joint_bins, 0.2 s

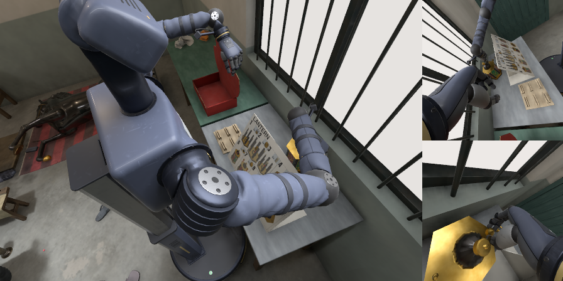R joints 57 16 -79 72 30 -105 126, 576 -150 954, 0 -1 -100, 30 -95 1, 14, tips 14 32 124, 24 61 126, 6 61 125, -10 42 56, -22 41 51. L joints 83 71 -81 97 125 -75 -68, 471 297 1187, 0 -7 -100, -1 100 -7, 7, tips 16 -31 125, 16 -62 126, 7 -44 74, -10 -40 66, -21 -39 59. Torso joints 874. Base. Camera 52 -373 1733, 21 57 -79, 85 -51 -14

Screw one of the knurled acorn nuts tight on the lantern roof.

128 130 126 133 126 131 124 42 126 122 129 128 131 129 128 131 129 128 128 128 128 128 128 128 128 128 127 128 128 127 17 128 128 128 128 128 128 128 128 128 128 128 128 128 128 128 128 128 128 128
